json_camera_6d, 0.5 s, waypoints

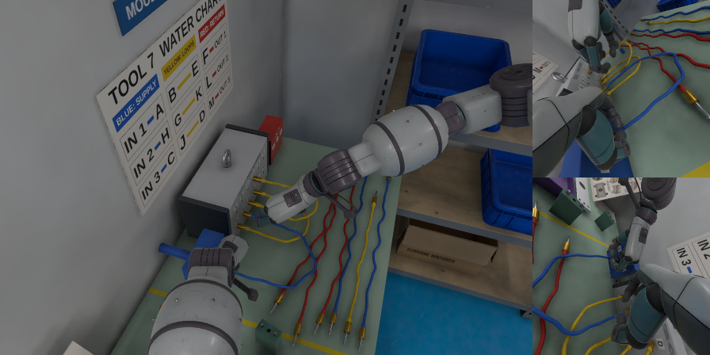R 30 108 1071, -18 31 93, -91 30 -28, 13, tips 24 35 133, 26 82 136, 8 55 93. L -103 244 1032, -24 60 76, -33 69 -64, 0, tips 27 -44 133, 28 -68 135, 9 -55 79. Base. Camera 961, 0 -68 -73
{"right": {"position": [0.030, 0.108, 1.071], "rotation": [0.367, 0.902, -0.227, -0.913, 0.302, -0.276], "gripper": 0.013, "thumb": [0.024, 0.035, 0.133], "index": [0.026, 0.082, 0.136], "middle": [0.008, 0.055, 0.093]}, "left": {"position": [-0.103, 0.244, 1.032], "rotation": [0.914, 0.404, -0.035, -0.330, 0.690, -0.644], "gripper": 0.000, "thumb": [0.027, -0.044, 0.133], "index": [0.028, -0.068, 0.135], "middle": [0.009, -0.055, 0.079]}, "base": [0.000, 0.000, 0.000]}

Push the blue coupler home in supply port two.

{"right": {"position": [0.028, 0.109, 1.073], "rotation": [0.367, 0.902, -0.227, -0.913, 0.301, -0.276], "gripper": 0.013, "thumb": [0.024, 0.035, 0.133], "index": [0.025, 0.081, 0.135], "middle": [0.008, 0.055, 0.093]}, "left": {"position": [-0.117, 0.242, 1.035], "rotation": [0.915, 0.402, -0.034, -0.327, 0.690, -0.645], "gripper": 0.000, "thumb": [0.025, -0.054, 0.129], "index": [0.029, -0.060, 0.131], "middle": [0.009, -0.056, 0.078]}, "base": [0.000, 0.000, 0.000]}
